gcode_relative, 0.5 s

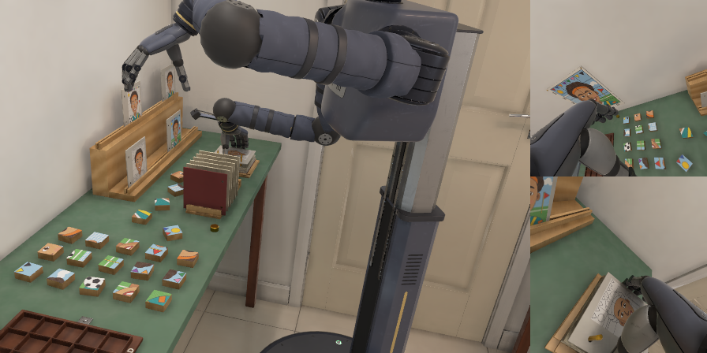R 290 -507 817, -7 1 -100, -35 -94 2, 96, tips 15 -21 118, 21 116 119, 4 113 122, -13 115 117, -28 104 102. L 508 -30 1182, 0 0 -100, -100 0 0, 96, tips 15 12 123, 21 -106 124, 4 -106 125, -13 -107 122, -28 -104 102. Base. Camera 466 1025 1470, -17 -89 -42, -98 15 8

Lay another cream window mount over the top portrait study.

T1 M100 (thumb) -0.5 -5.1 -2.6
T1 M100 (index) 0.2 4.6 -3.2
T1 M100 (middle) -0.1 7.7 -5.7
T1 M100 (ring) -0.1 6.8 -4.3
T1 M100 (little) 0.1 11.5 -8.7
